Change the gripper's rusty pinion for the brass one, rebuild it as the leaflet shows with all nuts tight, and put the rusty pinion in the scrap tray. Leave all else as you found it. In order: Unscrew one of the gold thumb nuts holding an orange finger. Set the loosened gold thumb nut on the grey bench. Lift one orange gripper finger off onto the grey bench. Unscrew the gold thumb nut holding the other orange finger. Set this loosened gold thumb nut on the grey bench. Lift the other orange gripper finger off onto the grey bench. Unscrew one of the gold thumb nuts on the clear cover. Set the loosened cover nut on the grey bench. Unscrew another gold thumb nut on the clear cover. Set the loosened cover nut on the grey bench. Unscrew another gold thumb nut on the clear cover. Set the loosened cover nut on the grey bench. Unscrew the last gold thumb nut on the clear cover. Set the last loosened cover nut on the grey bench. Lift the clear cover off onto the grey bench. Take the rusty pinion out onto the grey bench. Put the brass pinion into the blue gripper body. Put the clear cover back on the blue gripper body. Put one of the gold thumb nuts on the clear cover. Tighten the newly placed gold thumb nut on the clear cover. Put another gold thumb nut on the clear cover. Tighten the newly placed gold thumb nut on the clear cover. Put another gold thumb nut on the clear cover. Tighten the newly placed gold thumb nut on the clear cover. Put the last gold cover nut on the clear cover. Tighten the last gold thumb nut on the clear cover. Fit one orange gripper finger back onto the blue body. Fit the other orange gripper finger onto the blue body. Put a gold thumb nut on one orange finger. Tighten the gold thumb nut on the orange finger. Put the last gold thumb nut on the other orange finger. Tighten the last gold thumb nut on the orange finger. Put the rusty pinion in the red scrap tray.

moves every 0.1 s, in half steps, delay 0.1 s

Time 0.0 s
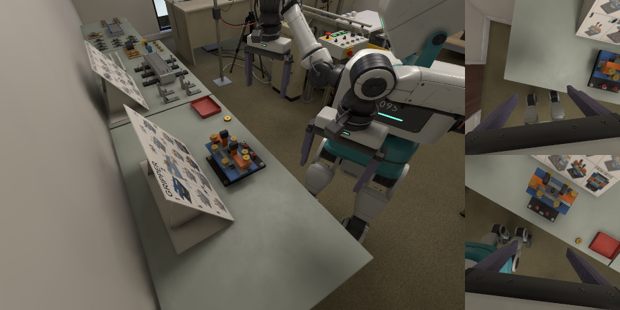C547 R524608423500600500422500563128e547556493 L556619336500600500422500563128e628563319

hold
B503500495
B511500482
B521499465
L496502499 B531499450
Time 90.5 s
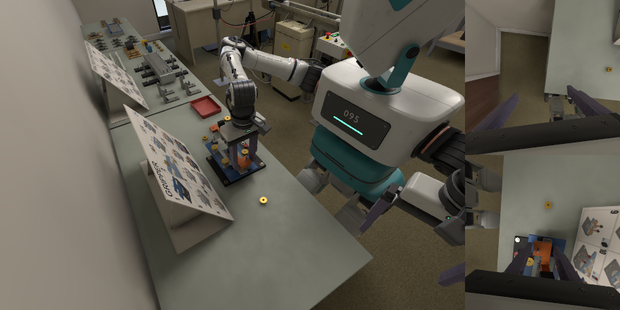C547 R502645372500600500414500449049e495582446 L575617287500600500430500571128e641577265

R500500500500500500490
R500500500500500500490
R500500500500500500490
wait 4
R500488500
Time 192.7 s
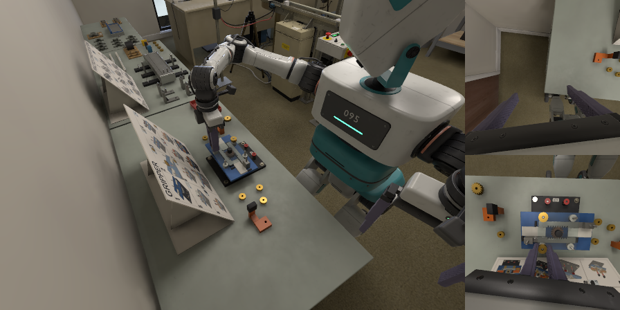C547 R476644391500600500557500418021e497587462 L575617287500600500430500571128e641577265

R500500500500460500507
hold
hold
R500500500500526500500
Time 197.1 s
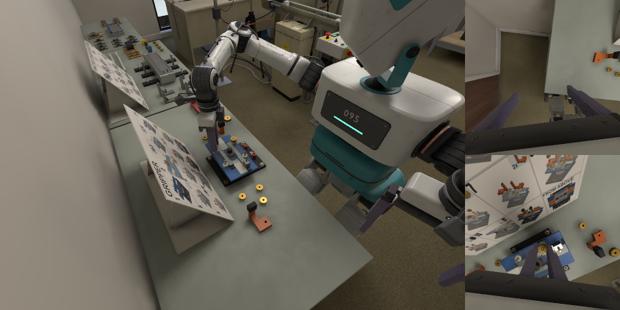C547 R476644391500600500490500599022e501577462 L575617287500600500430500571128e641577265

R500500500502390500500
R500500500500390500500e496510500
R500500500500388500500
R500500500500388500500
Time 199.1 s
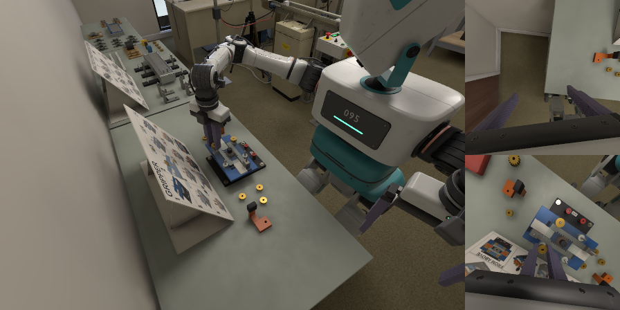C547 R476643391500600500587500451022e497587462 L575617287500600500430500571128e641577265

hold
hold
R500490500
R500478500
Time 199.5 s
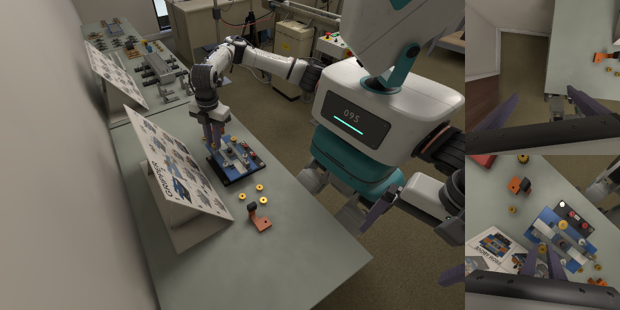C547 R476642391500600500587500451022e497587462 L575617287500600500430500571128e641577265

R500470500
R500468502500506500500
R492470514500538500500e508484506
R483474530500574500500e512484518
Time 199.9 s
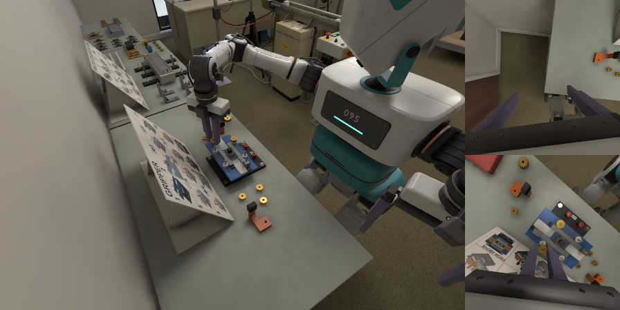C547 R476635392500600500581500441022e498584462 L575617287500600500430500571128e641577265

R475486545500596500500e511494528
R469498555500604500500e513502536
R467508559500606500500e513506536
R469516555502608500500e513510536
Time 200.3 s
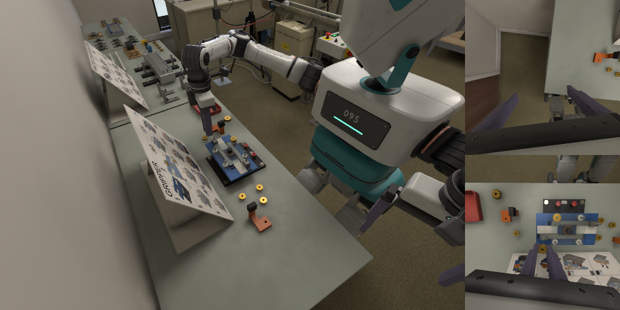C547 R468635405500600499507499400022e501584470 L575617287500600500430500571128e641578265

R473530545502608500500e507514526
R479548536500606500500e507518526
R485558524500606500500e506518520
R492562514500606500500e504518516
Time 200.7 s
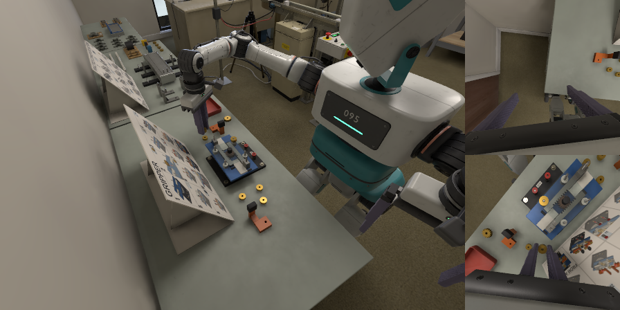C547 R465644412500600500440500420022e503588476 L575617287500600500430500571128e641577265

R496566508502606500500e500518508
R498566504500602500500e500518508
R500556500500586500500e500516506
R500542500500566500500e500510504
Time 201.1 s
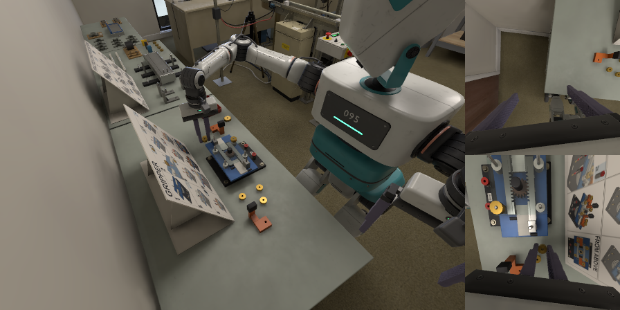C547 R464658413500600500402500482022e502592477 L575617287500600500430500571128e641577265

R500530500500536500500
R500522500500512500500
R500518500
R500516500500500500512
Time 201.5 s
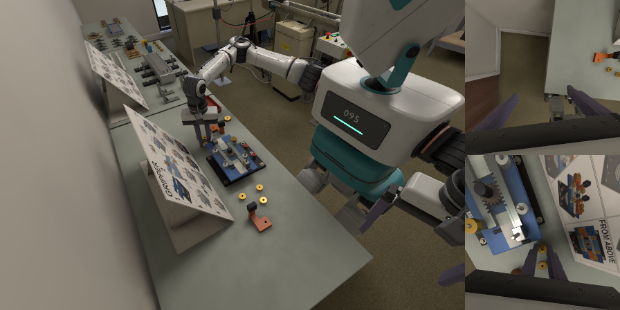C547 R464663413500600500400500498022e502593477 L575617287500600500430500571128e641577265

hold
R500502500
hold
hold
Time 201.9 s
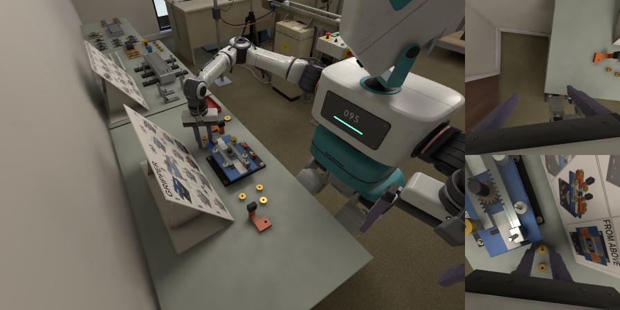C547 R464664413500600500400500498034e502593477 L575617287500600500430500571128e641577265

hold
R500480500
R500460500
R500444500
R500438500500506500500
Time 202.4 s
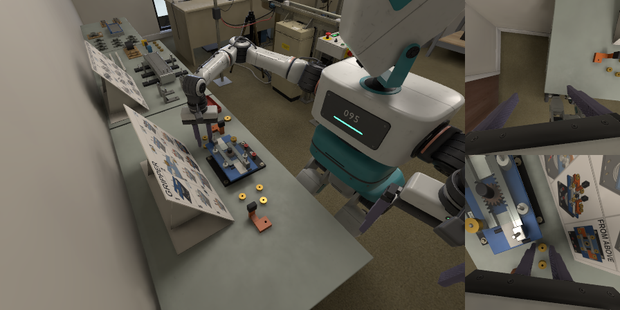C547 R464659413500600500400500498034e502592477 L575617287500600500430500571128e641577265

R502440498500536500500
R504446500500568500500e504474496
R506444498500586500500e504472494
R508442496500594500500e504474492
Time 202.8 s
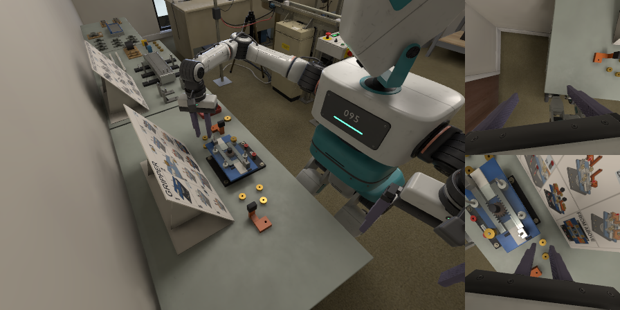C547 R464646413500600500405500533034e503587477 L575617287500600500430500571128e641577265

R512442496500598498500e504474492
R516446494500598498500e504474492
R530466487500598500500e506480498
R546490481500598500500e506486502
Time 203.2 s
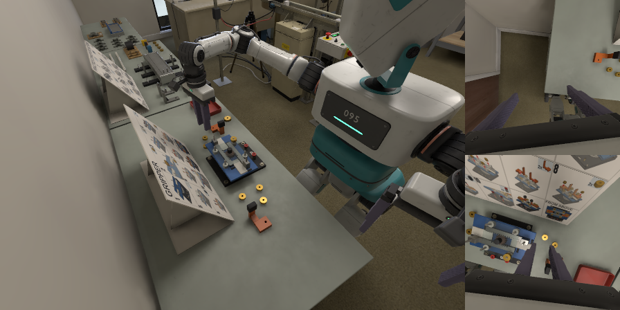C547 R468634411500600499452500588034e505581475 L575617287500600500430500571128e641577265

R554502479500598498500e506490504
R556506479500598498500e506490502
R557510477500598500500e506488500
R557510477500598500500e504488498
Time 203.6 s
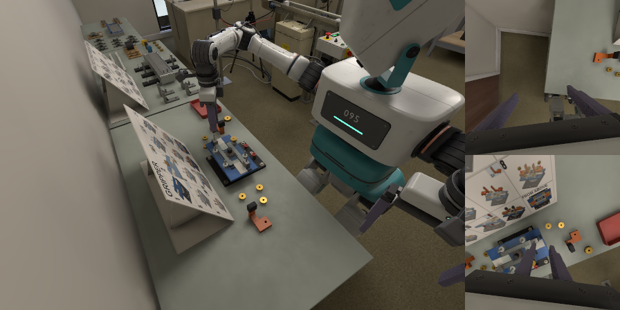C547 R479634407499600500524500597034e506579476 L575617287500600500430500571128e641577265

R554514479498596498500e504488498
R548518479498592498500e504488498
R540518483498576498500
R528516489498556500500
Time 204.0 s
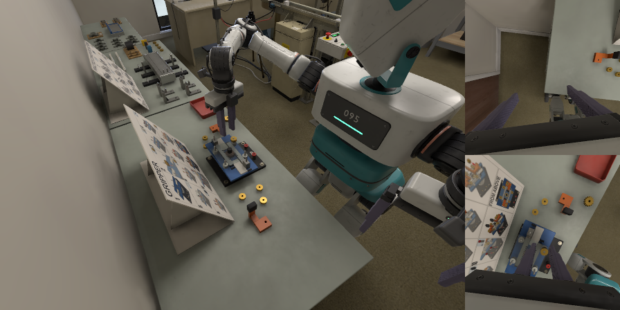C547 R491637402500600500581500559034e507576475 L575617287500600500430500571128e641577265

R516522494500532500500
R506528498
R500530500
R500526500
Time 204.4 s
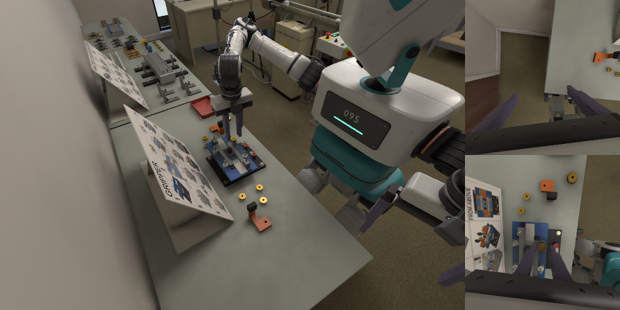C547 R494643401499600500591500542034e506578475 L575617287500600500430500571128e641577265

R500516500
hold
hold
hold
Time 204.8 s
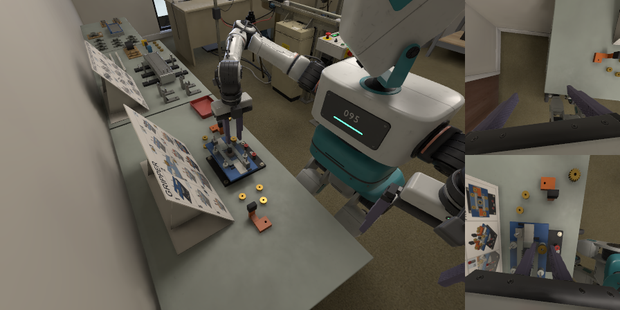C547 R494645401500600500591500542034e506578475 L575617287500600500430500571128e641577265

R500500500500500500466
hold
hold
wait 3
R500500500500476500500
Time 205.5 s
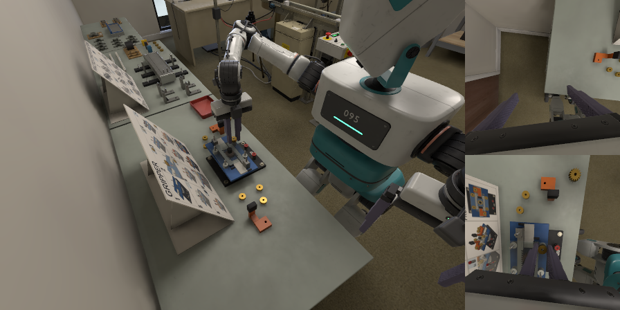C547 R494645401500600500591500542023e506578475 L575617287500600500430500571128e641577265

R500500500500432500500e498506502
R500500500500402500500
R500500500500392500500e498508502
R500500500500390500500
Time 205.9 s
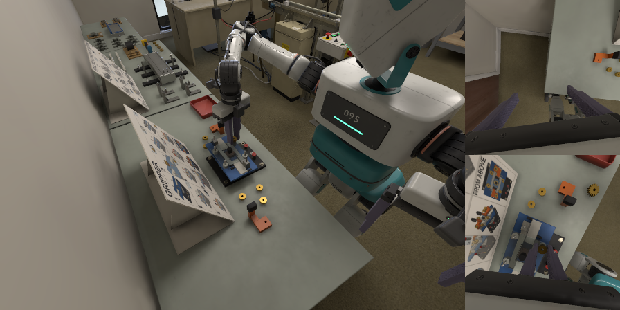C547 R494645401500600500557500582023e505580475 L575617287500600500430500571128e641577265

R500500500500392500500
R500500500500392500500e496508500
R500500500500392500500
R500500500500392500500
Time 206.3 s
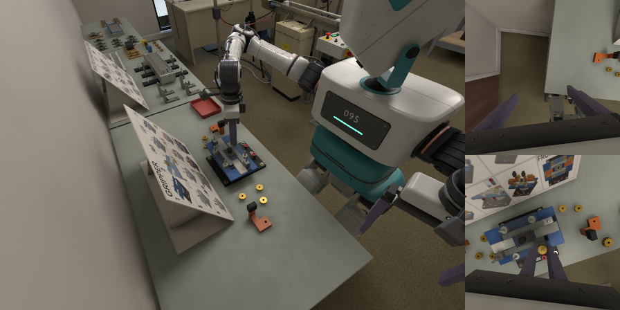C547 R494645401500600500478500598023e504582476 L575617287500600500430500571128e641577265

R500500500500392500500e498506498
R500500500500392500500
R500500500500392500500
R500500502500392500500
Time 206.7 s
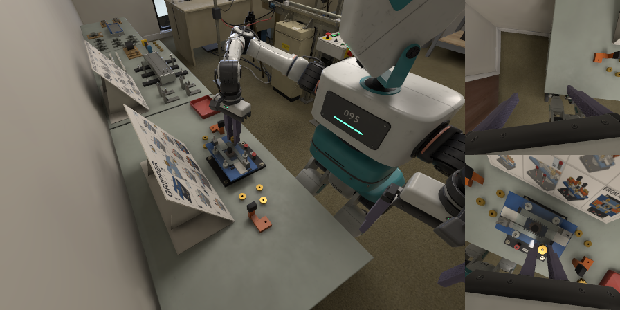C547 R494645401500600500414500551023e503585475 L575617287500600500430500571128e641577265

R500500500500392502500e498506500
R500500500500392502500
R500500500500392500500
R500500500500392500500e498504500
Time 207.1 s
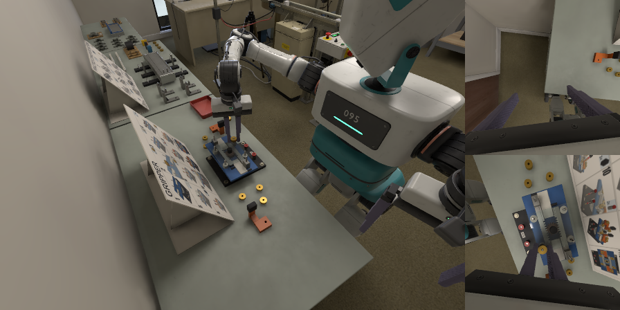C547 R494645401500600500404500472023e503587475 L575617287500600500430500571128e641577265

R500500500500392502500
R500500500500392502500
R500500500500392500500
R500500500500392500500e500504502
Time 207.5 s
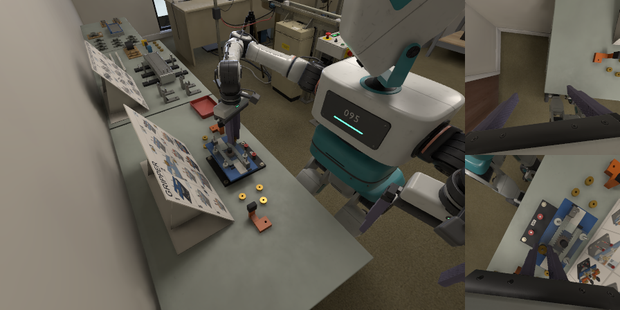C547 R494645401500600500455500411023e502588475 L575617287500600500430500571128e641577265

R498500500500392500500
R498500500500392500500
R500500500500392500500e498508502
R500500500500392500500
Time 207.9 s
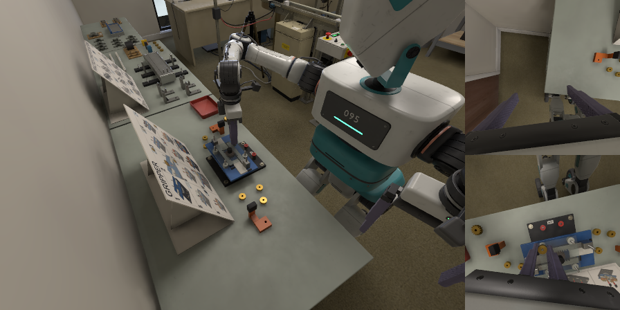C547 R494645401500600500535500406023e502589475 L575617287500600500430500571128e641577265

R500500500500392500500
R498500500500418500510e500502502
R500500500500460500506
hold
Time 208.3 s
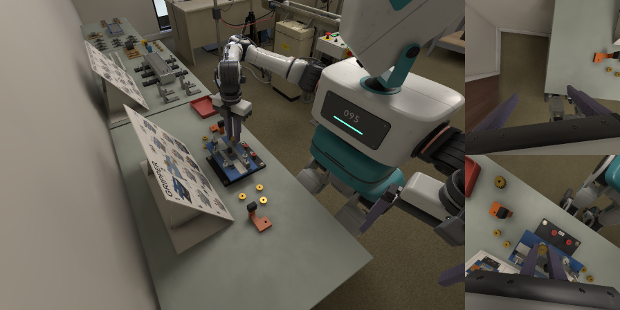C547 R494645401500600500586500448023e501590475 L575617287500600500430500571128e641577265

R500500500
R500500500500528500500
R500500500500574500500
R500500500500604500500e504490504
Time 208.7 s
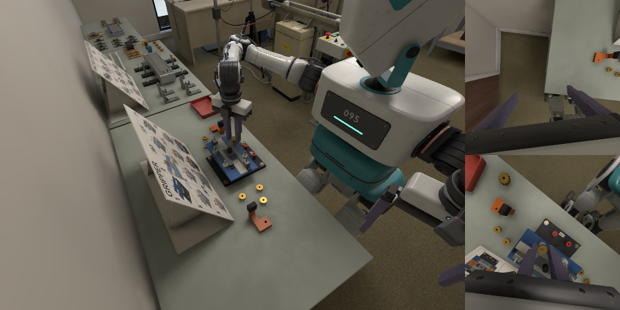C547 R494645401500600500571500429029e501590475 L575617287500600500430500571128e641577265

R500500500500614500500
R500498500500616500500
R500500500500616500500
R500500500500616500500e504490502
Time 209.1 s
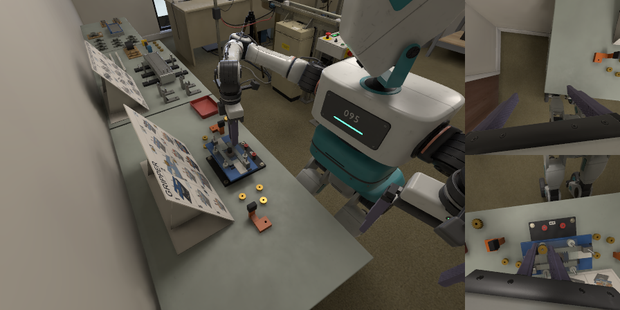C547 R494645401500600500503500400029e502589475 L575617287500600500430500571128e641577265

R500500500500616500500
R500500500500616500500
R500500500500616500500e504488502
R500500500500616500500
